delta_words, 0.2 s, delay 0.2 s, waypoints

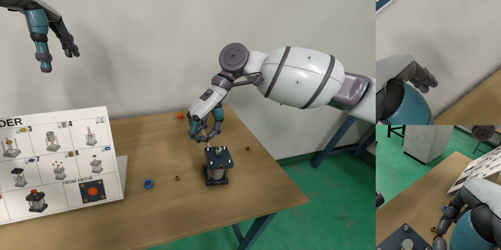R 58 357 381, 8 98 -18, -91 0 -42, 0, tips 24 43 133, 27 70 136, 9 56 80. L -360 128 476, 0 100 0, 9 0 -100, 119, tips 21 14 152, 30 -130 154, 6 -130 154. Base. Camera 1362, 0 61 79, 100 0 0

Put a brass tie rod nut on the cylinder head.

R right 6 down 7 near 4 ccw 1t501509496i501491495m500500500 L left 1 tipaway 0 B499500500
